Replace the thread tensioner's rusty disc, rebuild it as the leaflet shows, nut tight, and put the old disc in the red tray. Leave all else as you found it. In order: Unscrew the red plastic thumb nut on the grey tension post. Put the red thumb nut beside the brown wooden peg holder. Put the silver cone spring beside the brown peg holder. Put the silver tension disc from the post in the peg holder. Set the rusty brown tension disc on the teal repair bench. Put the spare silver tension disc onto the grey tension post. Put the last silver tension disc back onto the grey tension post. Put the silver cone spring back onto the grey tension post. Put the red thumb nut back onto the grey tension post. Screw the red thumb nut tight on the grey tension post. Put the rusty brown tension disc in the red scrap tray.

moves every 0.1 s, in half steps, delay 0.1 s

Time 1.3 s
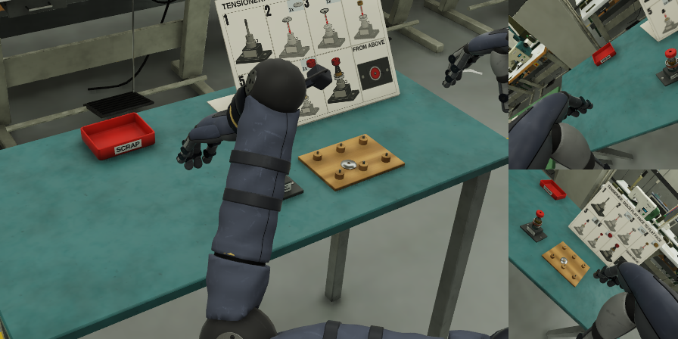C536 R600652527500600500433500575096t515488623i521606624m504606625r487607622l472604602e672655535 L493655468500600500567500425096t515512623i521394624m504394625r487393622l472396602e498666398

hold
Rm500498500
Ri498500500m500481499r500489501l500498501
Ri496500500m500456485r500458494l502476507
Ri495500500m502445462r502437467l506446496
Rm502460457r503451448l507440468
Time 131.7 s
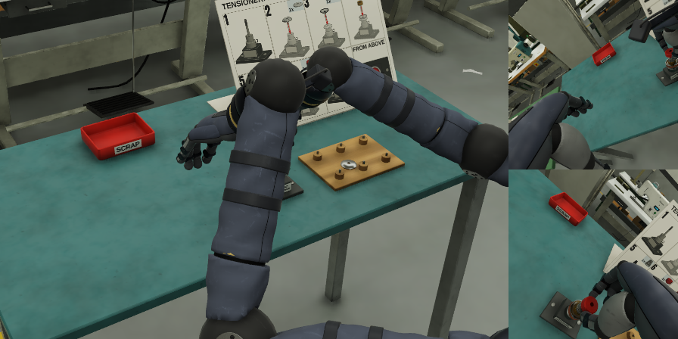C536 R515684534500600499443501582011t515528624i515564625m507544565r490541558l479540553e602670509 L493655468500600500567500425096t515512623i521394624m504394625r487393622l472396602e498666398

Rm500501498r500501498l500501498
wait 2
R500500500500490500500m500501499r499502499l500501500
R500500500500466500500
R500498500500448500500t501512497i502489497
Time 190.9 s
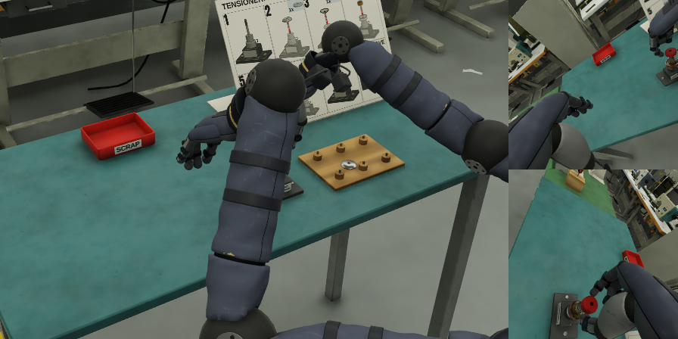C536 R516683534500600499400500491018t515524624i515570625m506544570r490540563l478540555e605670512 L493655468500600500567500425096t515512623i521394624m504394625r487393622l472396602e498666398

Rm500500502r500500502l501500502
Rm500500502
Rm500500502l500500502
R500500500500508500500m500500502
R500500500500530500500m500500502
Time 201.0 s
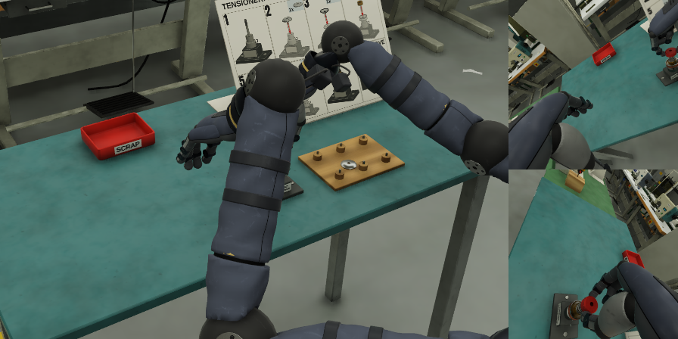C536 R515683534500600499400500491011t515529624i515564625m506544571r491540563l479539557e604670512 L493655468500600500567500425096t515512623i521394624m504394625r487393622l472396602e498666398

Rm500500497r499500497l500500498
Rm500500497r499500497l500500498
hold
Rm500500497r500501498l500501498
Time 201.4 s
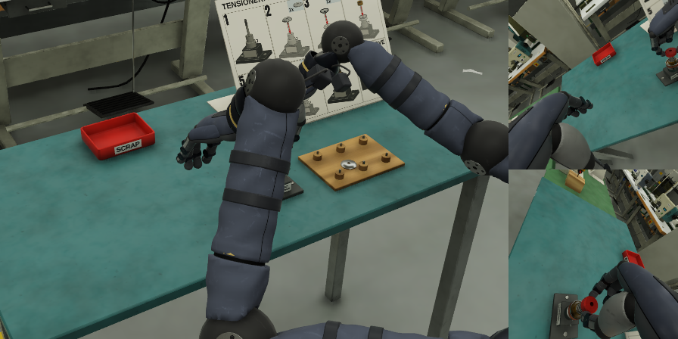C536 R516683534500600499400500491011t514529624i515564625m507544567r490540560l479540554e604670512 L493655468500600500567500425096t515512623i521394624m504394625r487393622l472396602e498666398

hold
hold
Rm500501498r500501499l500501499
hold
hold
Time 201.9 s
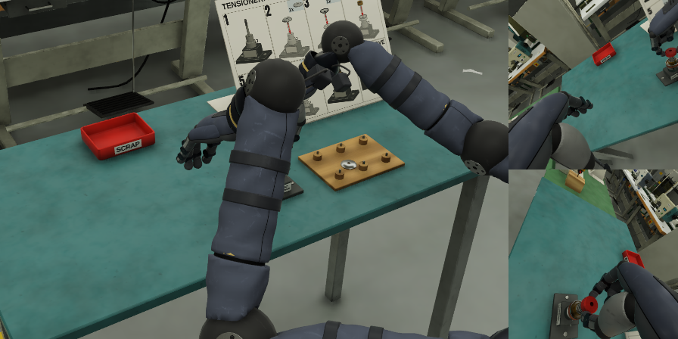C536 R516683534500600499400500491011t514529624i515564625m507545563r490541557l478541552e604670512 L493655468500600500567500425096t515512623i521394624m504394625r487393622l472396602e498666398

Rt501509498i501491498
Rt500502499i500497499
Rt500499500i500501500m500500501
Rt500498500i500502500
Rt500497500i500503500
Rt500497500
Ri500502500m500499501r500500501l500499501
Rm500499505r500499504l501498503
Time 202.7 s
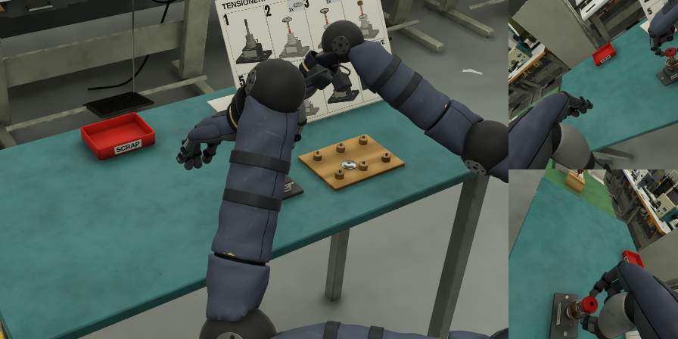C536 R516683534500600499400500492017t514525624i515568626m507545563r490541557l478541551e604670512 L493655468500600500567500425096t515512623i521394624m504394625r487393622l472396602e498666398

Rm500499507r500499503l501498506
Rt501500500m500499507r500499506
Rm500500502l500499503
Rm500500502r500501503l500500502
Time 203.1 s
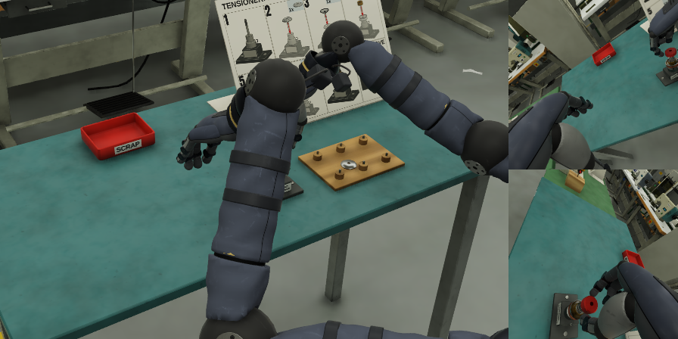C536 R516683534500600499400500492017t514524624i515570626m507543570r490540561l479539557e604670512 L493655468500600500567500425096t515512623i521394624m504394625r487393622l472396602e498666398

Rm500500502r500500502l500500502
R500500500500506500500r500500502
R500500500500528500500m499500502
R500500500500550500500
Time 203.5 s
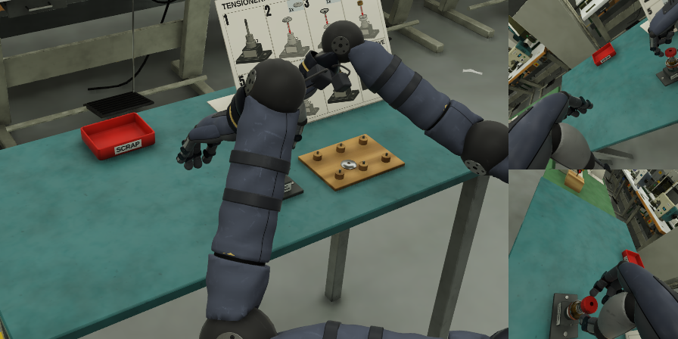C536 R516683534500600499400500493017t515524624i515570626m507543573r490540565l479539559e604670512 L493655468500600500567500425096t515512623i521394624m504394625r487393622l472396602e498666398

R502500499500560500500m500501501
R502500499500560497500
R499500498500560497500
R499498498500562500500
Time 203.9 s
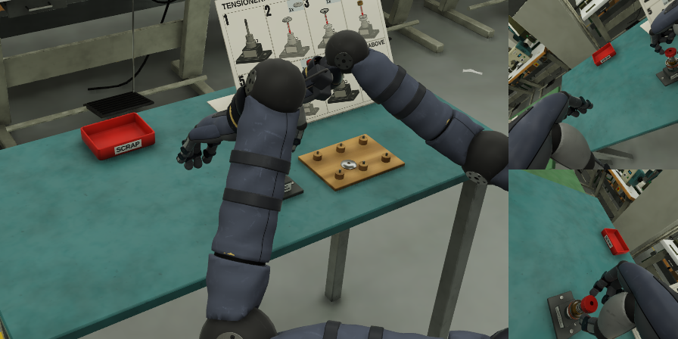C536 R516684534500600498406501534017t515524624i515570626m506543574r490540566l479539559e605675512 L493655468500600500567500425096t515512623i521394624m504394625r487393622l472396602e498666398

R499500498500562500500
R499500498502560499500
R500500500502554499500
R500498500500532500500
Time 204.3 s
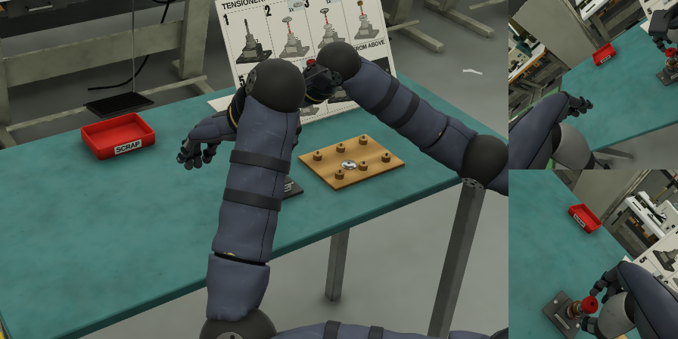C536 R516684534500600499432501573018t515524624i515570626m507544574r490540566l479539559e602675508 L493655468500600500567500425096t515512623i521394624m504394625r487393622l472396602e498666398

hold
hold
hold
hold
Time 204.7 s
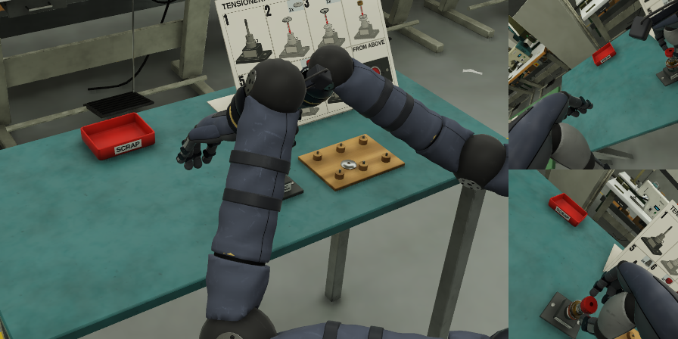C536 R516683534500600499443501582018t515524624i515570626m507544574r490540566l479539559e600673506 L493655468500600500567500425096t515512623i521394624m504394625r487393622l472396602e498666398

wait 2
Ri500498500
Rt500504500i500494500
Ri500494500
Rt500504500i500494499
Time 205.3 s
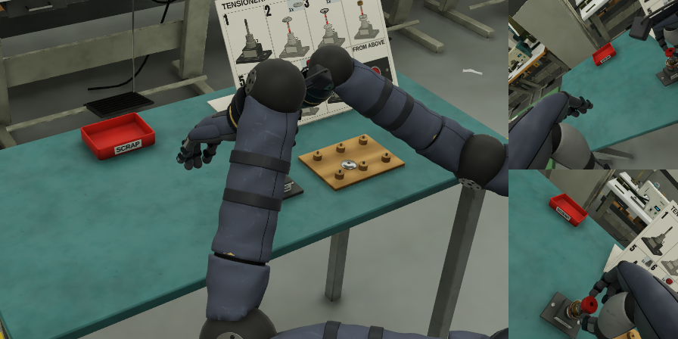C536 R515683534500600499442501582014t515526624i515566626m507544574r490540566l479539559e600673506 L493655468500600500567500425096t515512623i521394624m504394625r487393622l472396602e498666398

Rt500501500i500499499
Rt500504499i501493498
R502500499t501508498i502488497m500500497r500500497l500501498
Rt501512497i502485496l501500497
Rm500500497r500500497l501500497
Rm500500497r500500497l501500498
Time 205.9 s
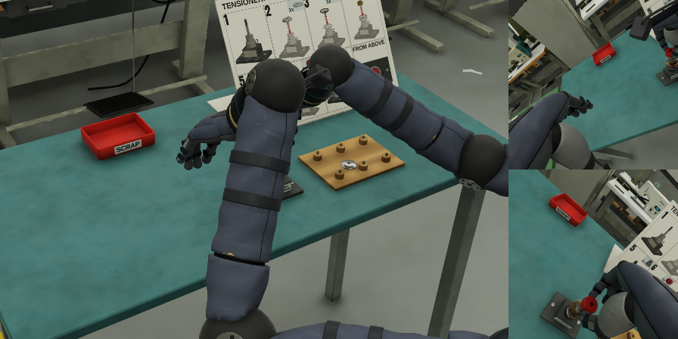C536 R515683534500600499443501582011t515528624i515564625m507544571r490540563l479539557e600674506 L493655468500600500567500425096t515512623i521394624m504394625r487393622l472396602e498666398

Rm500500497r500500497l500500498
Rm500500497r500500497l500500498
R500500500m500500497r500500497l500500498
hold
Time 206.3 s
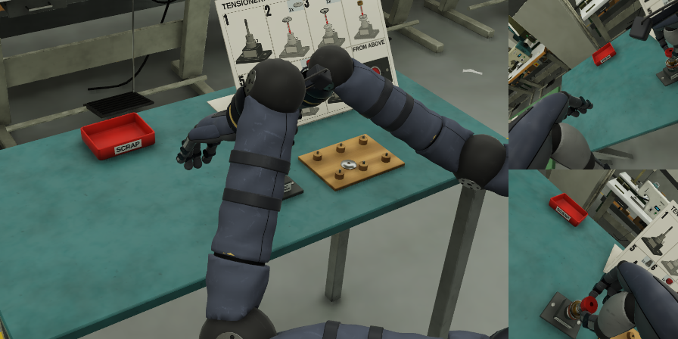C536 R515683534500600499443501582011t515528624i515564625m507544568r491540560l479539554e600674506 L493655468500600500567500425096t515512623i521394624m504394625r487393622l472396602e498666398

Rm500500497r499501498l500501498
hold
Rm500500497
Rm500501498r500501499l500501499
hold
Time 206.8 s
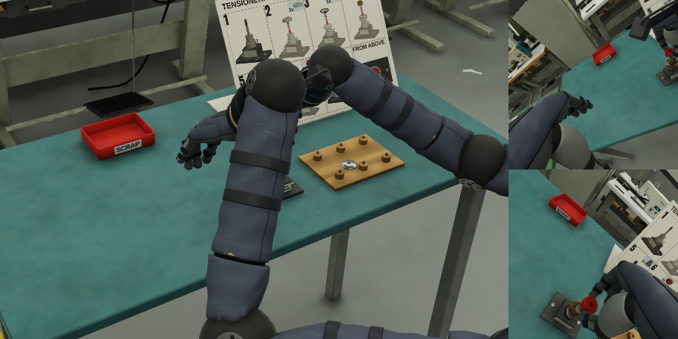C536 R515683534500600499442501582011t515528624i515564625m507544564r490541558l479540552e600673506 L493655468500600500567500425096t515512623i521394624m504394625r487393622l472396602e498666398

hold
R502500499500498500500r500501499l500501499
R502500499500486500500
R500500500500474500500
R500498500500470500500
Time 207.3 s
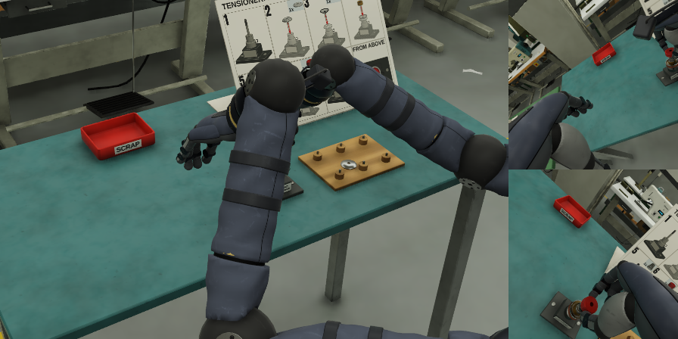C536 R515683534500600499437501578012t515528624i515564625m507545563r490542556l478542551e601674507 L493655468500600500567500425096t515512623i521394624m504394625r487393622l472396602e498666398

R500498500500470500500
R500500500500470500500
R502500499500470500500
R500500500498470501500
